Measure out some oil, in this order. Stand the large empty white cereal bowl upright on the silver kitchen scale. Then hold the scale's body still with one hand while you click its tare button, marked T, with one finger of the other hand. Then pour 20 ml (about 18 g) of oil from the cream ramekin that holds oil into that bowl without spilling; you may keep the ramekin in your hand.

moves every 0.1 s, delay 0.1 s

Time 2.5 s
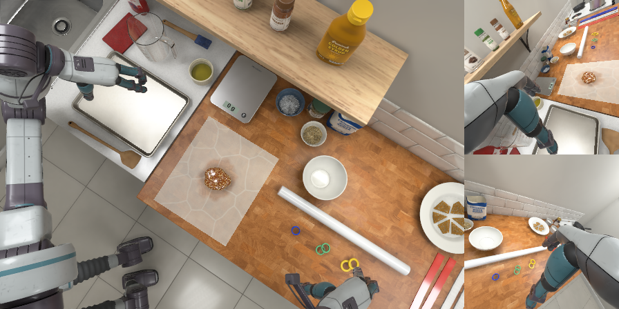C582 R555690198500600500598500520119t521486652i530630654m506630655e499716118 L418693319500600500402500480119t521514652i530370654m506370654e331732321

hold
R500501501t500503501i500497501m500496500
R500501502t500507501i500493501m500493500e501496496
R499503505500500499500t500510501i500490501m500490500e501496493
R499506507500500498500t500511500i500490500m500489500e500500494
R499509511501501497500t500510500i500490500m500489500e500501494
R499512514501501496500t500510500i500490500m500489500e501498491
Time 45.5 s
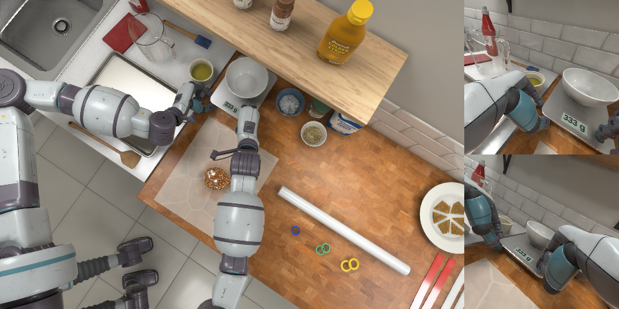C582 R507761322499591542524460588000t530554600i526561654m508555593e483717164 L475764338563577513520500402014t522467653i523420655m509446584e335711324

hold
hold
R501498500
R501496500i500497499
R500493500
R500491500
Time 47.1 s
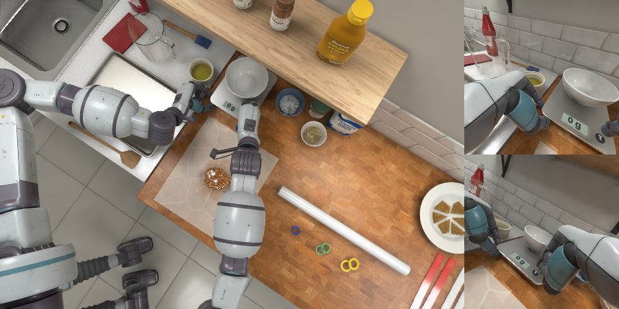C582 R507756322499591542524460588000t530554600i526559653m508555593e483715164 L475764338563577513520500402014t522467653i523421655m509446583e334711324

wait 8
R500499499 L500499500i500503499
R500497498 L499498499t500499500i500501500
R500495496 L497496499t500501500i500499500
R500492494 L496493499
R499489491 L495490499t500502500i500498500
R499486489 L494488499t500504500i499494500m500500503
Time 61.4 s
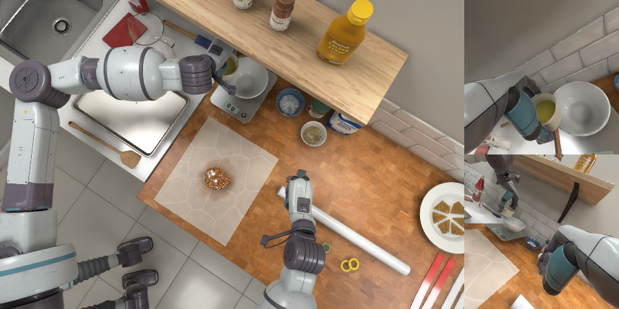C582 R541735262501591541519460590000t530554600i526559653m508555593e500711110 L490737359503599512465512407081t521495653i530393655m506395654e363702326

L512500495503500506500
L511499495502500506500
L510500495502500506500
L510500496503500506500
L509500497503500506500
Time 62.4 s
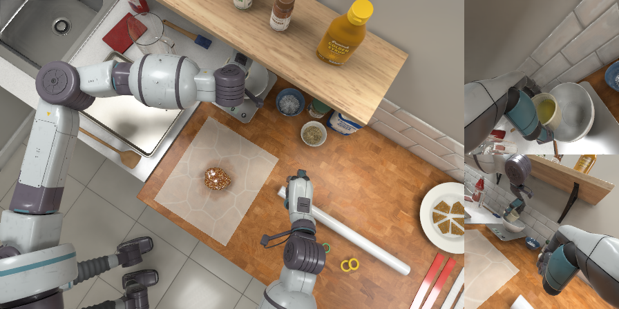C582 R541736262501591541519460590000t530554600i526559653m508555593e500711110 L500738355481596520463512408081t522495653i530393655m506395654e384696323

L504500499501500505500
L503500499501500504500
L502500499501500502500
L501500499501500501500
L500499499501500501500
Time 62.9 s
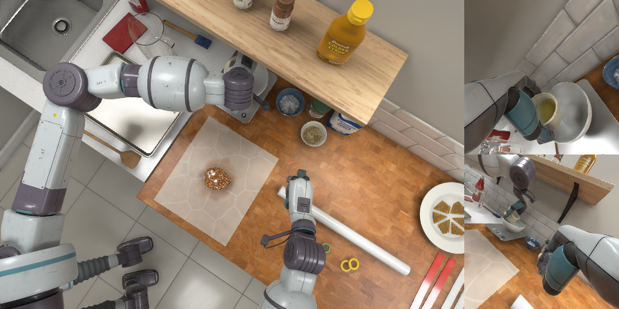C582 R541736262501591541519460590000t530554600i526559653m508555593e500711110 L501738355475594522462511408081t523495653i530393655m506395654e389695322

hold
hold
Lt499481500
hold
hold
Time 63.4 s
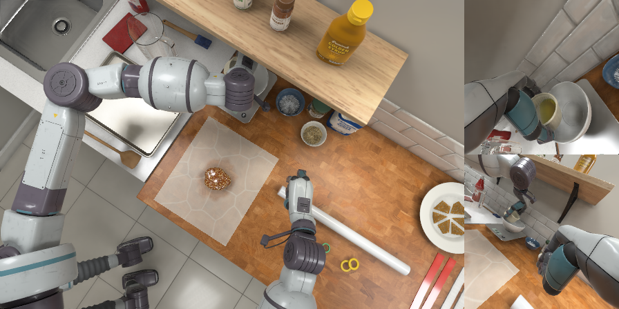C582 R541736262501591541519460590000t530554600i526559653m508555593e500711110 L501738355474594523462512408081t522495653i530393655m506395654e389695322

L500500500500500502500
L501500499501500503500
L501499499502500504500
L501499499502500504500
L501500500501500504500
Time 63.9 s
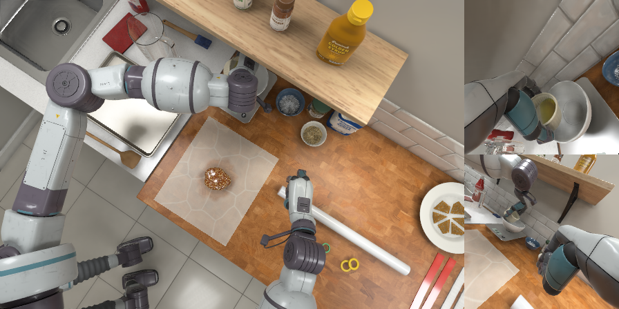C582 R541736262501591541519460590000t530554600i526559653m508555593e500711110 L501738355470592524462511408081t522495654i530393655m506395654e391695321

L501500500501500504500
L501500500502500504500
L501500499502500505500
L501499499502500504500e506502498
L501499499502500503500
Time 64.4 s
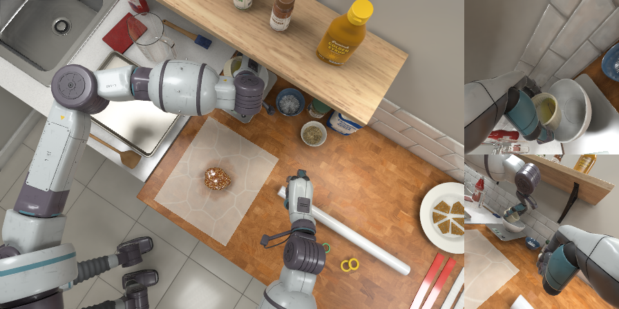C582 R541736262501591541519460590000t530554600i526559653m508555593e500711110 L501739355462589527461511409081t522495654i530393655m506395654e395694320

L501500499501500503500
L501499500501500503500
L501499500501500503500
L500499500501500503500
L500499499501500502500
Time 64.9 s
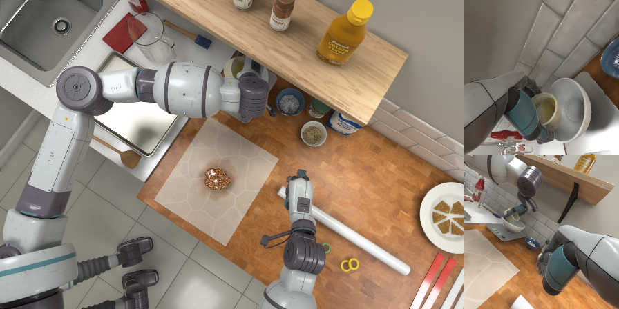C582 R541736262501591541519460590000t530554600i526559653m508555593e500711110 L502739355457586529460510409081t522495654i530393655m506395654e398694319

L500500499501500502500
hold
L501499499501500502500
L501499500
L501499500500500501500
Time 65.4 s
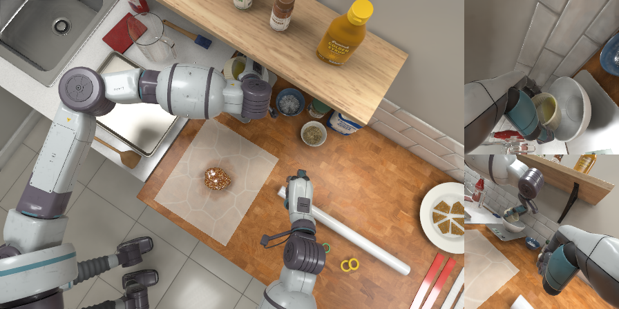C582 R541736262501591541519460590000t530554600i526559653m508555593e500711110 L502739354454584530460511409081t522495654i530393655m506395654e400694318

L500500500500500501500
hold
hold
hold
hold
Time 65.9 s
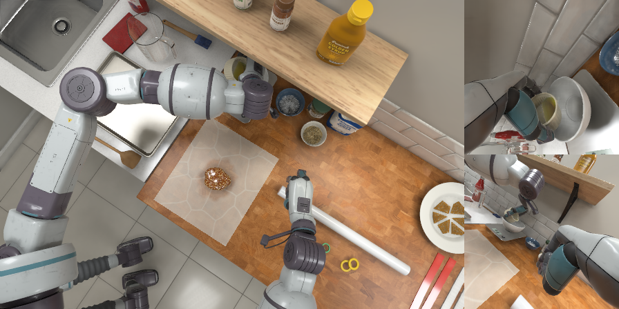C582 R541736262501591541519460590000t530554600i526559653m508555593e500711110 L502739355454583530460510409081t522495654i530393655m506395654e401693318

hold
hold
hold
L500499500500500501500
hold
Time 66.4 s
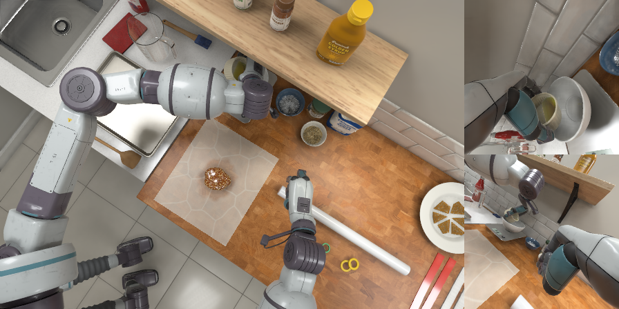C582 R541736262501591541519460590000t530554600i526559653m508555593e500711110 L502739355454583530460510409081t522495654i530393655m506395654e401693318

L500499499501500501500
hold
L500499499500500501500
L500499500500500501500
hold
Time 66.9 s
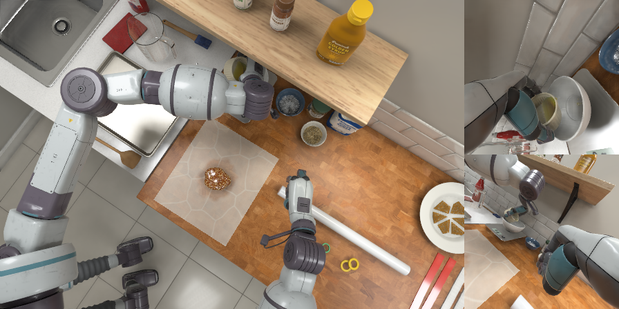C582 R541736262501591541519460590000t530554600i526559653m508555593e500711110 L502739354452582530459510409081t522495654i530393655m506395654e402693318

L500499500501500501500
hold
L500499499500500501500
L501500499500500501500
hold
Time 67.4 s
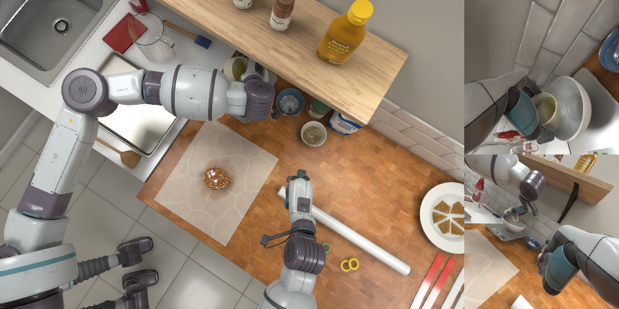C582 R541736262501591541519460590000t530554600i526559653m508555593e500711110 L502739355451581531459510409081t522495654i530393655m506395654e402693317

L501500500500500501500
L500499500
L500499500501500501500
hold
L500499499500500501500
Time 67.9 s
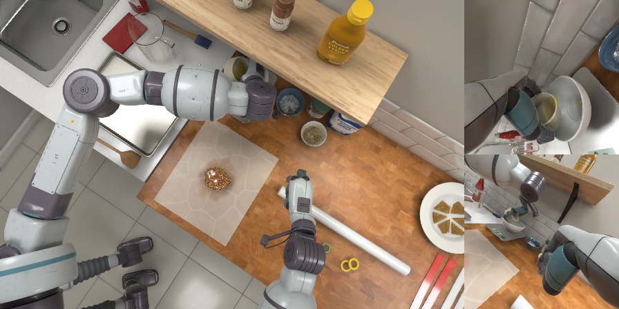C582 R541736262501591541519460590000t530554600i526559653m508555593e500711110 L502739355449580532459510409081t522495654i530393655m506395654e403693317

L500499499500500501500
hold
L500500500501500501500
L500500500
hold
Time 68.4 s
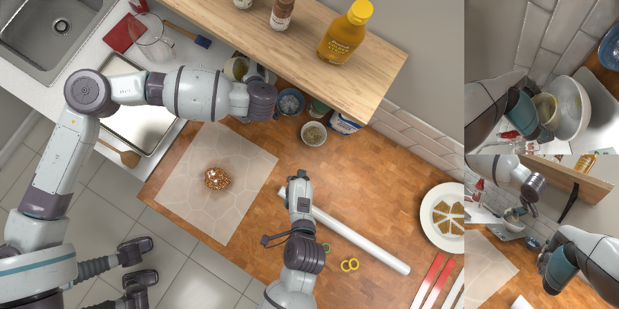C582 R541736262501591541519460590000t530554600i526559653m508555593e500711110 L502739355448579532459510409081t522495654i530393655m506395654e404693317

hold
hold
hold
hold
hold
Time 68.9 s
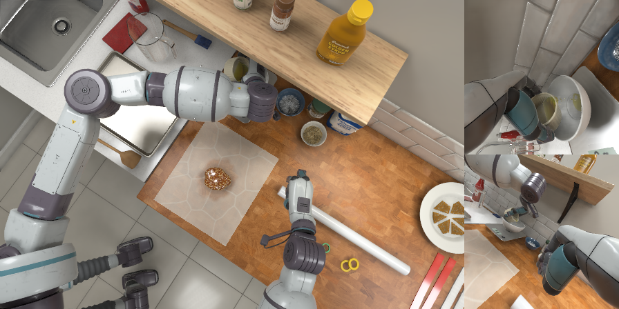C582 R541736262501591541519460590000t530554600i526559653m508555593e500711110 L502739355448579532459510409081t522495654i530393655m506395654e404693317

hold
hold
hold
hold
hold
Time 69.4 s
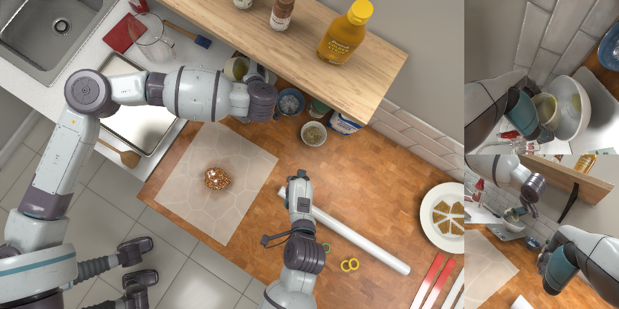C582 R541736262501591541519460590000t530554600i526559653m508555593e500711110 L502739355448579532459510409081t522495654i530393655m506395654e404693317

hold
hold
hold
hold
hold
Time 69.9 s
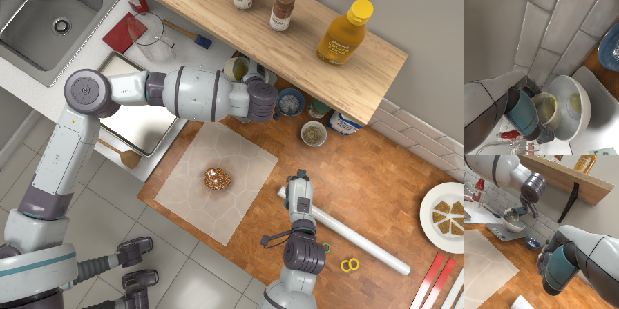C582 R541736262501591541519460590000t530554600i526559653m508555593e500711110 L502739355448579532459510409081t522495654i530393655m506395654e404693317

hold
hold
hold
hold
hold
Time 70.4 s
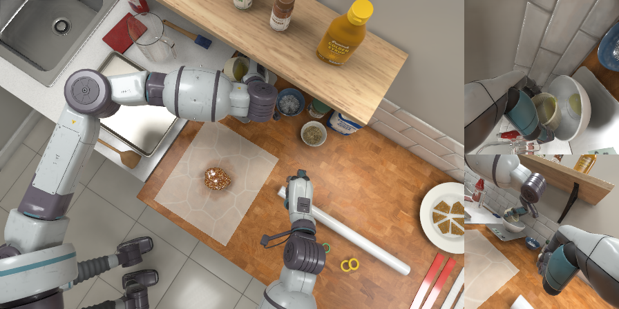C582 R541736262501591541519460590000t530554600i526559653m508555593e500711110 L502739355448579532459510409081t522495654i530393655m506395654e404693317

hold
hold
hold
hold
hold
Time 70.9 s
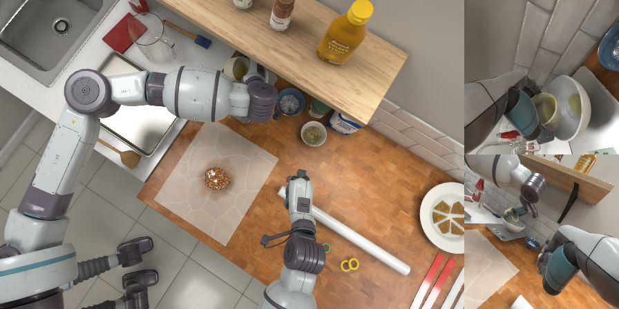C582 R541736262501591541519460590000t530554600i526559653m508555593e500711110 L502739355448579532459510409081t522495654i530393655m506395654e404693317

hold
hold
hold
hold
hold
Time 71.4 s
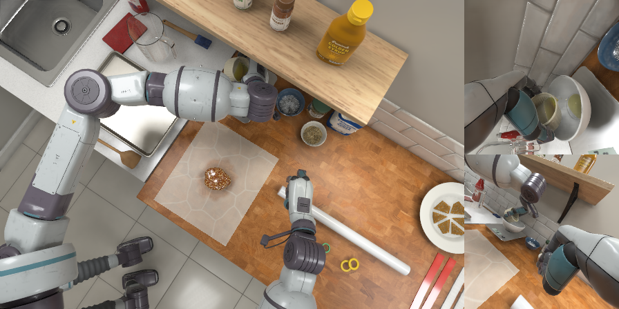C582 R541736262501591541519460590000t530554600i526559653m508555593e500711110 L502739355448579532459510409081t522495654i530393655m506395654e404693317

hold
hold
hold
L500499500500500501500
hold
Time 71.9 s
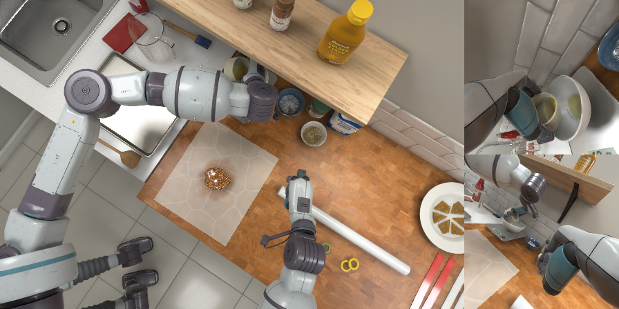C582 R541736262501591541519460590000t530554600i526559653m508555593e500711110 L502739355448579532459510409081t522495654i530393655m506395654e404693317

L500499499500500501500
hold
L500499499500500501500
L500500500501500501500
L500500500501500501500
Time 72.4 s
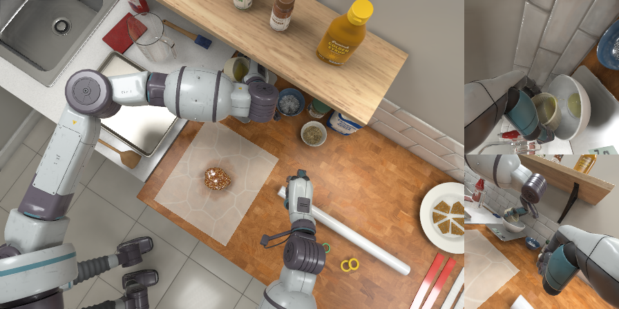C582 R541736262501591541519460590000t530554600i526559653m508555593e500711110 L502739354446578532459509409081t522495654i530393655m506395654e405693316

hold
L500499500500500501500
hold
L501499499500500501500
hold
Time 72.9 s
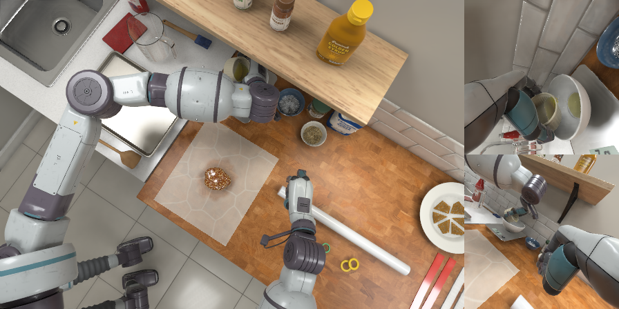C582 R541736262501591541519460590000t530554600i526559653m508555593e500711110 L502739355445577533459509409081t522495654i530393655m506395654e405693316

L500500499501500501500
L500500500
hold
L500499500500500501500
L500499499
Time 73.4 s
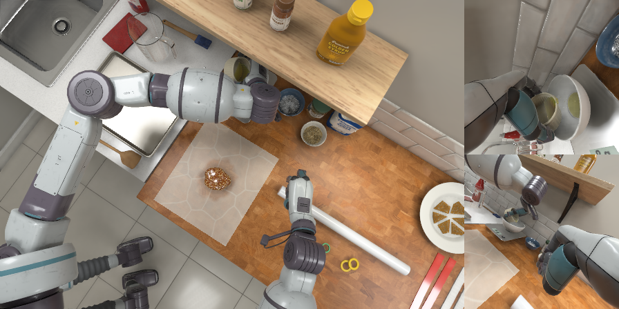C582 R541736262501591541519460590000t530554600i526559653m508555593e500711110 L502739355444576533459509409081t522495654i530393655m506395654e406692316

L501499499501500501500
Lt499481500i499512500m501505500
L500499500500500501500
hold
hold
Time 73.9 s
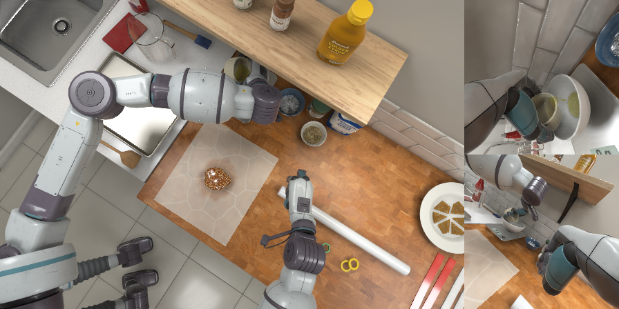C582 R541736262501591541519460590000t530554600i526559653m508555593e500711110 L502739354443575534458509409081t521494654i530393655m506394655e407692315

hold
hold
hold
hold
hold
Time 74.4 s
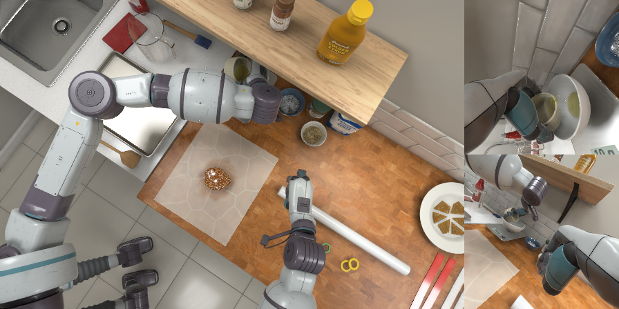C582 R541736262501591541519460590000t530554600i526559653m508555593e500711110 L502739354443575534458509410081t521494654i530393655m506394655e407692315

hold
hold
hold
hold
hold
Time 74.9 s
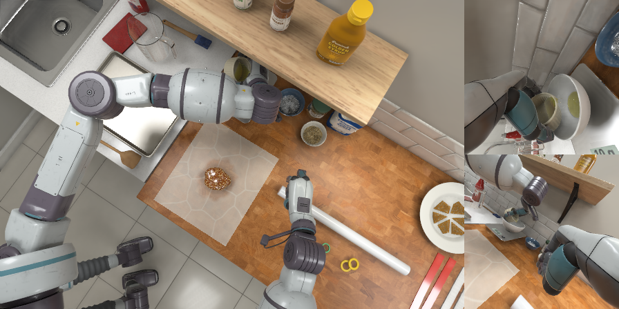C582 R541736262501591541519460590000t530554600i526559653m508555593e500711110 L502739354443575534458509410081t521494654i530393655m506394655e407692315

hold
hold
hold
hold
hold
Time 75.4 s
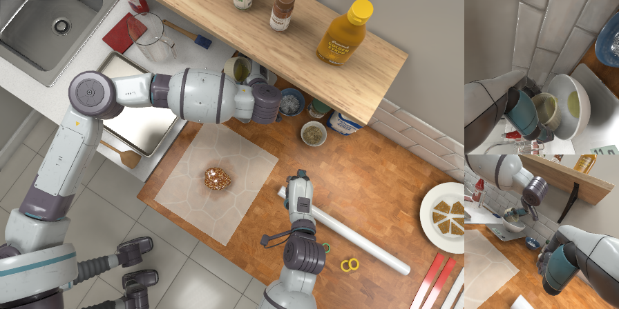C582 R541736262501591541519460590000t530554600i526559653m508555593e500711110 L502739355443575534458509410081t521494654i530393655m506394655e407692315

hold
hold
Lt501482500m500506499
hold
hold
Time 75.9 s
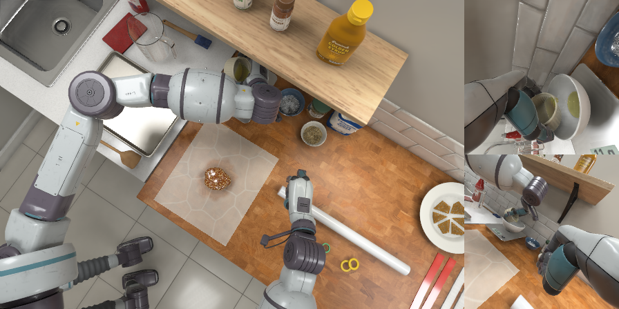C582 R541736262501591541519460590000t530554600i526559653m508555593e500711110 L502739355443575534458509410081t522494654i530393655m506395655e407692315

hold
hold
hold
hold
hold
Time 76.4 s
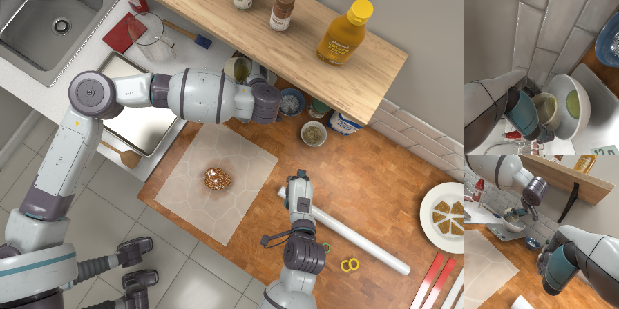C582 R541736262501591541519460590000t530554600i526559653m508555593e500711110 L502739354443575534458509410081t522495654i530393655m506395655e407692315

hold
hold
hold
hold
hold
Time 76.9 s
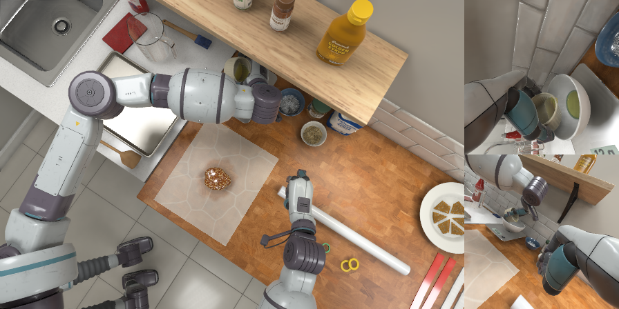C582 R541736262501591541519460590000t530554600i526559653m508555593e500711110 L502739354443575534458509410081t522495654i530393655m506395655e407692315

hold
hold
hold
hold
hold
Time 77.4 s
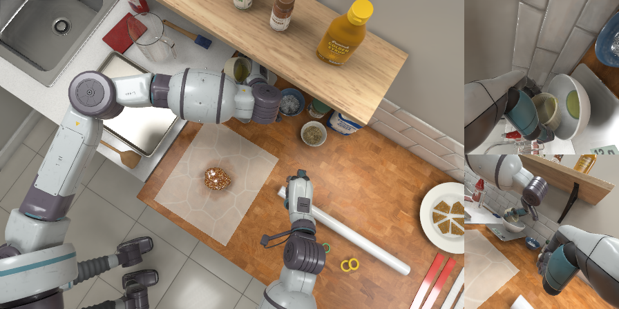C582 R541736262501591541519460590000t530554600i526559653m508555593e500711110 L502739354443575534458509410081t522495654i530393655m506395655e407692315

hold
L500500500500500501500
hold
L501499499501500501500
L500499499
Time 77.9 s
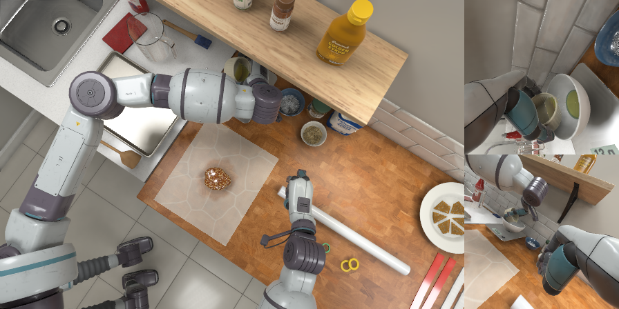C582 R541736262501591541519460590000t530554600i526559653m508555593e500711110 L502739355442574534458509410081t522495654i530393655m506395655e407692315

hold
L500500500500500501500
hold
L501500500500500501500
L500499500501500501500
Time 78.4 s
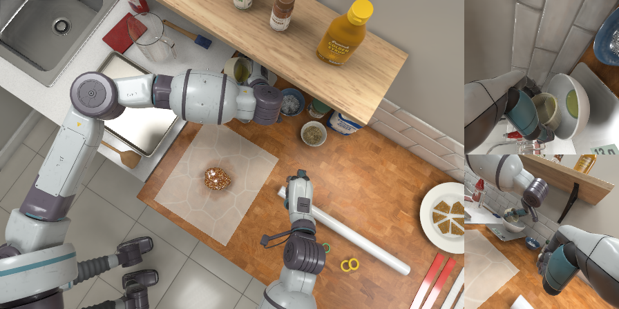C582 R541736262501591541519460590000t530554600i526559653m508555593e500711110 L502739354441573534458509410081t522495654i530393655m506395655e408692315

hold
Lt499482499
L500499499500500501500
hold
L501499500500500501500
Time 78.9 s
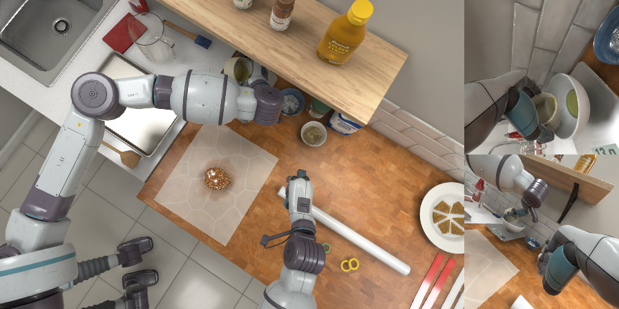C582 R541736262501591541519460590000t530554600i526559653m508555593e500711110 L502739354440572535458509410081t522495653i530393655m506395655e409692315

hold
hold
hold
hold
hold
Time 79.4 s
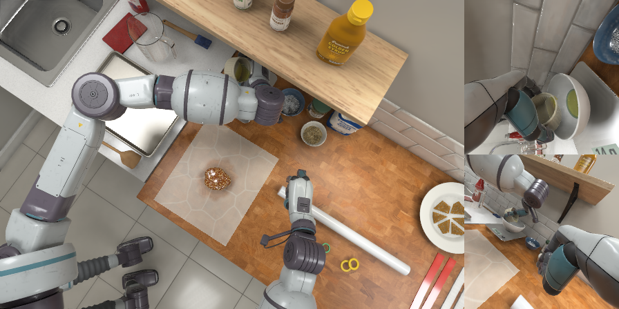C582 R541736262501591541519460590000t530554600i526559653m508555593e500711110 L502739354440572535458508410081t522495653i530393655m506395655e409692314

hold
hold
hold
hold
hold
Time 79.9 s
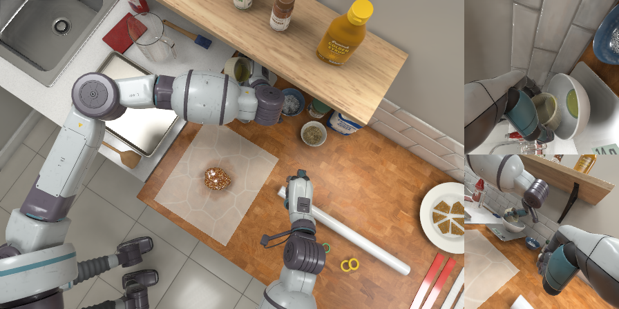C582 R541736262501591541519460590000t530554600i526559653m508555593e500711110 L502739354440572535458508410081t522495653i530393655m506395655e409692314

hold
hold
hold
hold
hold
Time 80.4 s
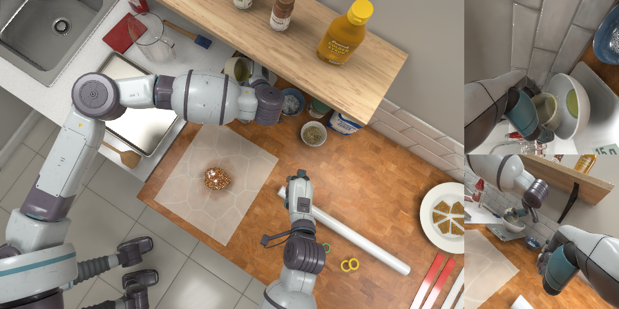C582 R541736262501591541519460590000t530554600i526559653m508555593e500711110 L502739354440572535458508410081t522495653i530393655m506395655e409692314

hold
hold
hold
hold
hold
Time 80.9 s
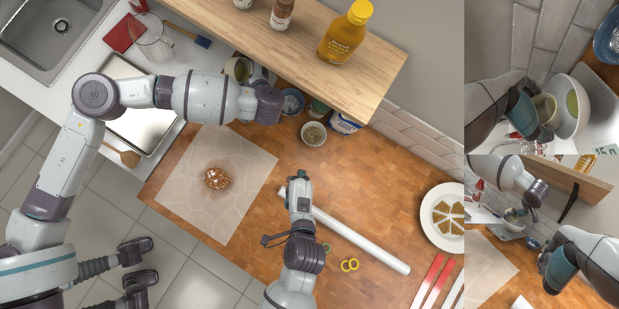C582 R541736262501591541519460590000t530554600i526559653m508555593e500711110 L502739354440572535458508410081t522495653i530393655m506395655e409692314

L500499499501500501500
hold
L500500500
hold
hold
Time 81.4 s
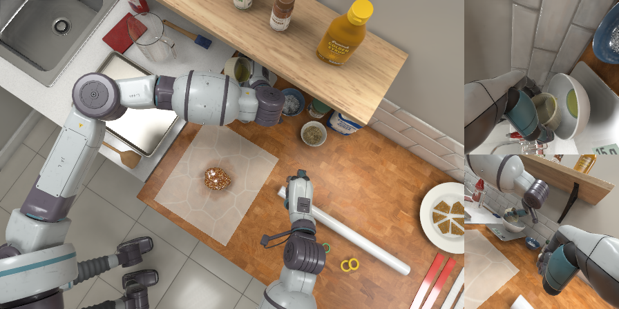C582 R541736262501591541519460590000t530554600i526559653m508555593e500711110 L502739354439571536458509410081t522495653i530393655m506395655e409692314

hold
hold
hold
hold
hold
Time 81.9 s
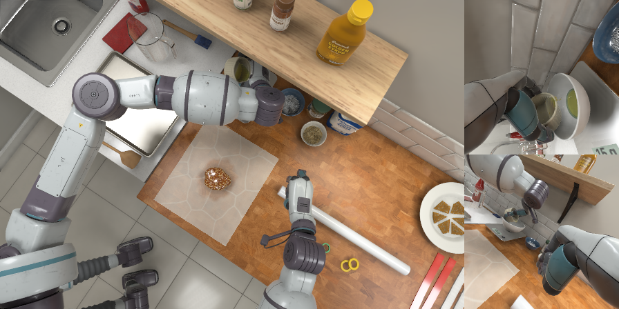C582 R541736262501591541519460590000t530554600i526559653m508555593e500711110 L502739355439571535458509410081t522495653i530393655m506395655e409692314

hold
hold
hold
hold
hold
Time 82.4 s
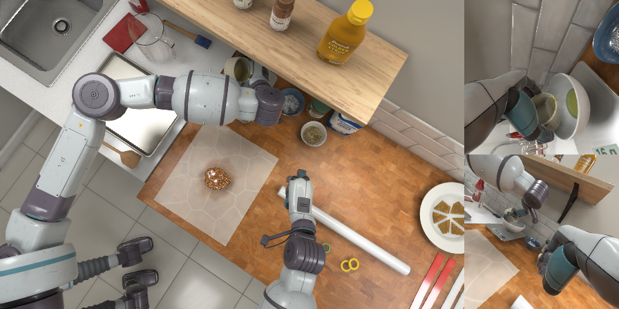C582 R541736262501591541519460590000t530554600i526559653m508555593e500711110 L502739355439571535458509410081t522495653i530393655m506395655e409692314

hold
hold
hold
L500499499500500501500t500481500
hold
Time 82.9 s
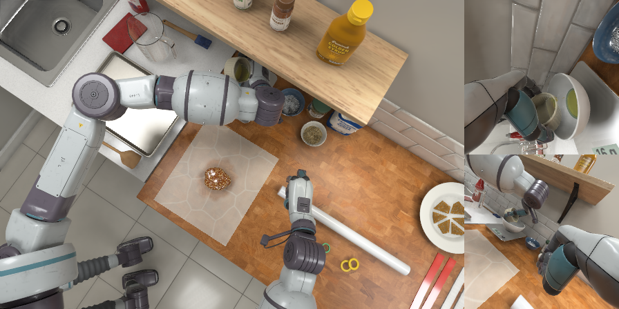C582 R541736262501591541519460590000t530554600i526559653m508555593e500711110 L502739354439571535458509410081t522495653i530393655m506395655e409692314

hold
hold
L500500500
hold
hold
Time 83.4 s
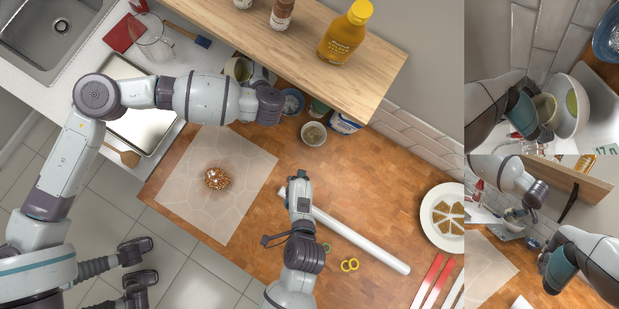C582 R541736262501591541519460590000t530554600i526559653m508555593e500711110 L502739354438570535458509410081t522495653i530393655m506395655e410692314

hold
hold
hold
hold
hold
